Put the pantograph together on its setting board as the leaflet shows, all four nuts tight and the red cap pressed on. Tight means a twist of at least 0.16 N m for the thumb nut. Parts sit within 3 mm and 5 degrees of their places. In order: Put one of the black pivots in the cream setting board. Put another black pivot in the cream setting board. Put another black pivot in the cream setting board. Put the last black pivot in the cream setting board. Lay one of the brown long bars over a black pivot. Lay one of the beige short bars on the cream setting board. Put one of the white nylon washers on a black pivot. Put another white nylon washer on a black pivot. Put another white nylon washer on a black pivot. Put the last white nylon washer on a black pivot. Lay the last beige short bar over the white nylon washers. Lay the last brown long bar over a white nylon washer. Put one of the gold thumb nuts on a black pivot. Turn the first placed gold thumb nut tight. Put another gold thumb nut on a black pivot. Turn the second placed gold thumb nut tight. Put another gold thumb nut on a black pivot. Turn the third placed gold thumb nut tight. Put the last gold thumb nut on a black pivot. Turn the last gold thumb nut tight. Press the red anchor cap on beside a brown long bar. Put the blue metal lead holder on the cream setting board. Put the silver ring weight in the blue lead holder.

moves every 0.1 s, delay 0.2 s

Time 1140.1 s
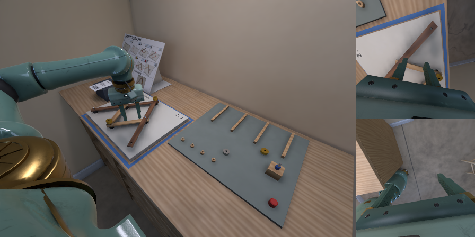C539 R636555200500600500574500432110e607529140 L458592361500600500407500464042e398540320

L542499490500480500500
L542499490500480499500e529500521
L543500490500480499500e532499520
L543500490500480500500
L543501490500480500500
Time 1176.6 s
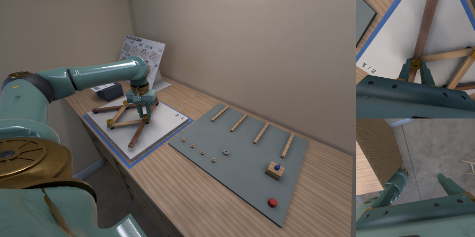C539 R636556200500600500574500432110e607529140 L464602376501600500403501526025e408544330

L500501500500552500500
L500501500500536500500
L500501500500519500500
L500501500500510500500
L500501500500508500500
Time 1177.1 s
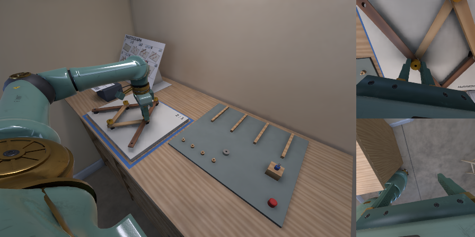C539 R636556200500600500574500432110e607529140 L464602376500600500454500589025e409545330

L500501500500508500500
L500501500500509500500
L500501500500509500500
L500501500500509500500
L500501500500508500500
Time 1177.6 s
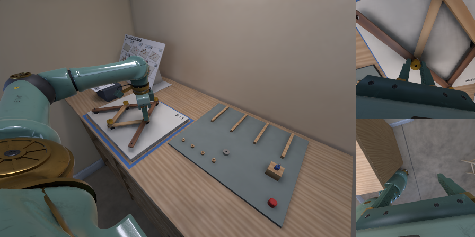C539 R636556200500600500574500432110e607529140 L464602376500600500470500595025e409545330

L500501500500508500500
L501500500500509500500
L500501500500509500500e500507499
hold
hold
